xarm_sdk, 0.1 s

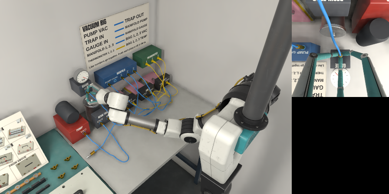R 811 -37 224, 93 -5 -37, 24 85 47, 9, tips 0 -12 197, 10 5 198, -8 5 197. Base. Camera -149 555 1101, 51 -57 -64, -74 -67 0
arm.set_servo_cartesian([811.1, -37.3, 223.9, 128.5, 53.5, 119.2])
arm.set_gripper_position(44)
arm.move_thumb(0.0, -11.5, 197.0)
arm.move_index(10.0, 5.3, 197.8)
arm.move_middle(-8.3, 5.2, 196.6)
base.move(0.0, 0.0, 0.0)

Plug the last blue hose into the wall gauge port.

arm.set_servo_cartesian([819.9, -39.5, 221.4, 128.8, 53.4, 119.4])
arm.set_gripper_position(144)
arm.move_thumb(0.0, 12.3, 187.2)
arm.move_index(-22.6, -15.0, 179.9)
arm.move_middle(20.8, -11.9, 181.6)
base.move(0.2, 0.0, 0.0)
